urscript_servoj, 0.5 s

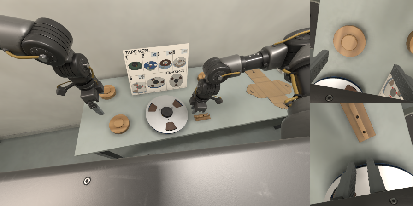R joints 93 40 -118 124 -67 -13 89, 405 -271 81, 0 0 -100, -99 14 0, 20. L joints 113 32 -113 129 -70 9 103, 423 215 222, 0 0 -100, 99 16 0, 110. Torso joints 795. Base. Head -6 58. Camera 119 -8 657, 53 -6 -85, -11 -99 0
servoj([1.6220, 0.6966, -2.0623, 2.1680, -1.1615, -0.2186, 1.5565]) # right
rq_move(209) # right
servoj([1.9718, 0.5641, -1.9704, 2.2468, -1.2206, 0.1530, 1.7987]) # left
rq_move(0) # left
set_torso([0.795])
set_base([0.000, 0.000, 0.0000])
set_head([-0.1067, 1.0116])

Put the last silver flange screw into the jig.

servoj([1.6031, 0.9340, -2.0994, 2.1469, -1.1332, -0.2479, 1.0909]) # right
servoj([1.9713, 0.5658, -1.9715, 2.2455, -1.2205, 0.1532, 1.7957]) # left
set_base([0.000, 0.000, -0.0002])
